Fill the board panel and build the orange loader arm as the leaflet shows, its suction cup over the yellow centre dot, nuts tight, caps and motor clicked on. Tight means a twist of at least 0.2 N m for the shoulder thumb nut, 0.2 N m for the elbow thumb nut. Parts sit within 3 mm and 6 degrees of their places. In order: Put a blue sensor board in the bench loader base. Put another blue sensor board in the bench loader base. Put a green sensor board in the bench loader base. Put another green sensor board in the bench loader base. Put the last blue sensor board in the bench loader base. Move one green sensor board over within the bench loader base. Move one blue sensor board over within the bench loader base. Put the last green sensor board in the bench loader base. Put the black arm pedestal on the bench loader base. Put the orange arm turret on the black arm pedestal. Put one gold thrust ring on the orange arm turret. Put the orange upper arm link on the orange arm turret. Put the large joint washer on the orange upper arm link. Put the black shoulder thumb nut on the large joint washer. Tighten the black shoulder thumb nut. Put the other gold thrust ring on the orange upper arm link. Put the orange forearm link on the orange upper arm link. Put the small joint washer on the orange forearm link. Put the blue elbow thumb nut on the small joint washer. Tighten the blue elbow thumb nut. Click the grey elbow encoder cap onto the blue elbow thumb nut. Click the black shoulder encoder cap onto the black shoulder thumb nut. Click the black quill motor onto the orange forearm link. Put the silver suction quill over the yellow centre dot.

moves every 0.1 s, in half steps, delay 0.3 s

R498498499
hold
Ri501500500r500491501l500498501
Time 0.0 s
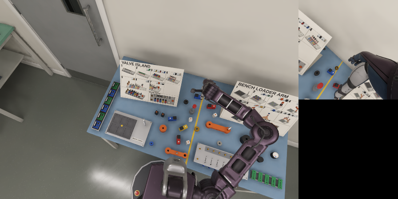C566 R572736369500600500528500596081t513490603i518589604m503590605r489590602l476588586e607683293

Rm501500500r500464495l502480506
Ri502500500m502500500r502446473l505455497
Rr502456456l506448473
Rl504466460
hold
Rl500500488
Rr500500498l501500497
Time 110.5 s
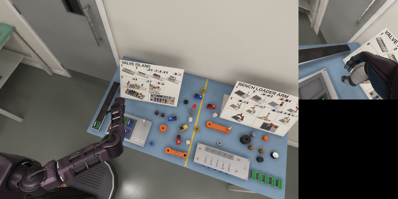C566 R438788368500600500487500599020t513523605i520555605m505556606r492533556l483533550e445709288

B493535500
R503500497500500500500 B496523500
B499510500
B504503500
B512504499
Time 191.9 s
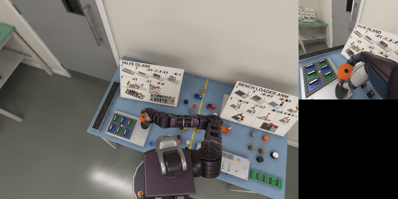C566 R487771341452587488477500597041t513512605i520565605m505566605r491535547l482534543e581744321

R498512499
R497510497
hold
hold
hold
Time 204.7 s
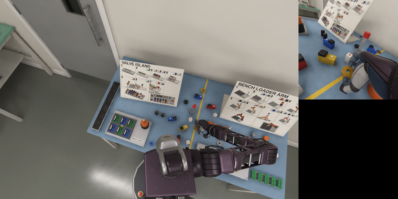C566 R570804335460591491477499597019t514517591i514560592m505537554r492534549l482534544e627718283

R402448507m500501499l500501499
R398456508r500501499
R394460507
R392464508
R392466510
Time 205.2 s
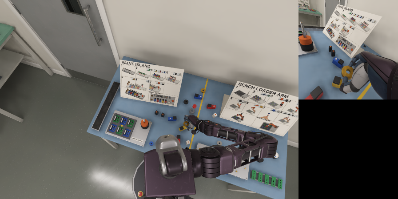C566 R550789336461591491477500597019t514517591i514560592m505538553r492535548l482535543e626717289

R392470508e435554568
R392472508
R392474508
R390474508
R392476508e399538560
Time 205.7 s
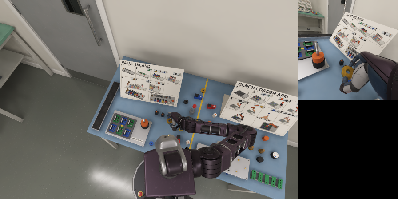C566 R520780338460591491476500597020t514517591i514560592m505538553r492536547l482535543e609734307

R395480507e399528554
R406486508e408520541
R422492505e423516528
R446502502
R469508501
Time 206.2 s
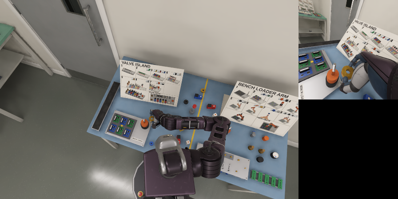C566 R494775341460591490476500597020t514517591i514560592m505538553r492536547l482535543e584743321

R485508500t501502499i501495498
Rt501501499i501496499m500499502r500500501l500499501
Rm500499503r500499502l501499502
Rt499501499m500499503
Rr500499502l501499502
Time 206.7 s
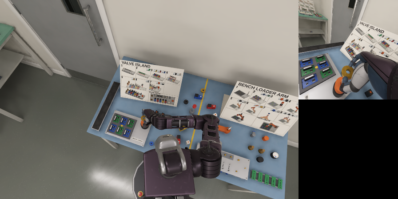C566 R486776341460591491476500597020t514517591i514560592m505538553r492536547l482535543e577745323

hold
hold
R498502499
R498506499
R498508499
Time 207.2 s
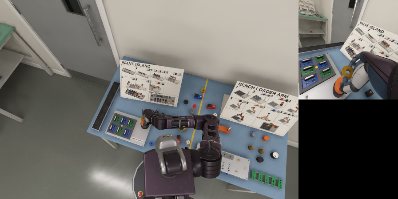C566 R486776341460591491476500597019t514517591i514560592m505537556r492534550l482534546e577745322

R498510499
R498512499
R499512498
R499512498
R499510498
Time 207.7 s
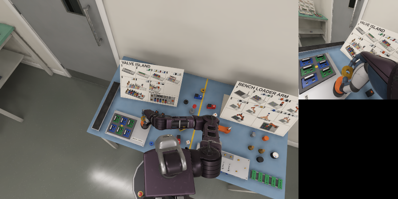C566 R486778341460591491476500597019t514517591i514560592m505537556r492534550l482534546e577746322

hold
hold
hold
R498516499
R498532501
R498542499
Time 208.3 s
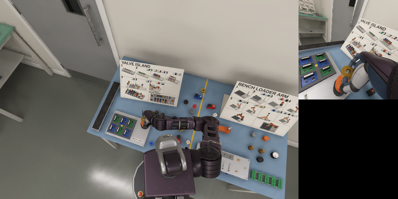C566 R486780341460591491476500597019t514517591i514560592m505537556r492534550l482534546e577747321

R498542499t501501500m500500501
R498544499e499510490
R498542499
R498536499
R498528499
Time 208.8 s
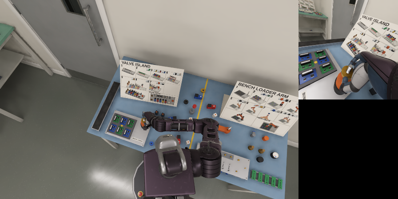C566 R486789341460591491476500597020t514516591i514560592m505537556r492534550l482534546e577750317

R498516499
hold
hold
Ri500497499
Rt500501500i500499500
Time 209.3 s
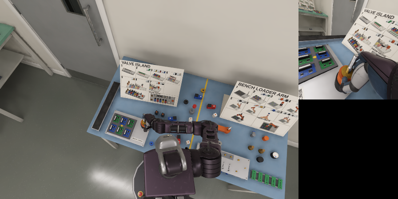C566 R486796341460591491476500597020t515516591i514560592m505537557r492534550l482534546e576752315

Rt500499500i500501500
Rt500496500i500503500
Rt499494500i500505500
Rt497491501i499510500m500500503r500500502l500500501
Rt496492501i498510500m500500504r500500503l500499503
Rt497493500i498508499m500500504
R500498500t499499499i499501499m500500503l500500503
